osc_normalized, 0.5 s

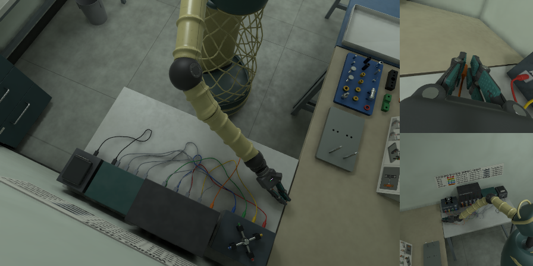R 1044 -180 45, 87 33 -35, 36 -93 0, 13. Base. Camera 983 -580 1175, -30 13 -95, 34 94 2

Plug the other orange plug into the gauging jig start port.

[-0.136, -0.134, 0.334, 0.006, -0.005, -0.305, 0.88, 0.000, 0.000, 0.000]
